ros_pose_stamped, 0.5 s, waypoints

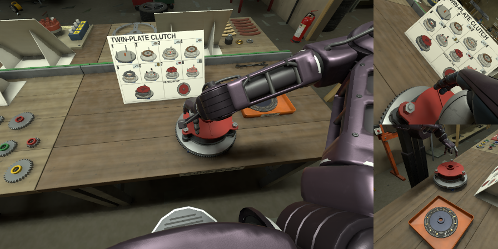R 413 -83 1023, -1 0 -100, 98 20 0, 77, tips 13 -6 105, 20 84 106, 6 85 106, -8 34 55, -17 33 50. Base. Head -10 55. Camera 122 -15 1427, 56 -10 -82, -17 -98 0
pose: {position: {x: 0.4134, y: -0.0827, z: 1.0229}, orientation: {x: -0.634, y: -0.774, z: 0.001, w: 0.003}}
gripper: {position: 0.0772}
thumb: {thumb_x: 0.0126, thumb_y: -0.0055, thumb_z: 0.1046}
index: {index_x: 0.0202, index_y: 0.0838, index_z: 0.1055}
middle: {middle_x: 0.0056, middle_y: 0.0848, middle_z: 0.1059}
ring: {ring_x: -0.0080, ring_y: 0.0342, ring_z: 0.0551}
little: {little_x: -0.0174, little_y: 0.0331, little_z: 0.0498}
base: {forward: 0.0000, left: 0.0000, turn_left: 0.000}
head: {pan: -0.174, tilt: 0.960}

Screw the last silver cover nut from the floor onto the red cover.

pose: {position: {x: 0.4094, y: -0.1246, z: 1.0299}, orientation: {x: -0.559, y: -0.829, z: 0.000, w: 0.004}}
gripper: {position: 0.0806}
thumb: {thumb_x: 0.0132, thumb_y: -0.0104, thumb_z: 0.1037}
index: {index_x: 0.0203, index_y: 0.0891, index_z: 0.1040}
middle: {middle_x: 0.0055, middle_y: 0.0895, middle_z: 0.1055}
ring: {ring_x: -0.0080, ring_y: 0.0342, ring_z: 0.0547}
little: {little_x: -0.0173, little_y: 0.0331, little_z: 0.0492}
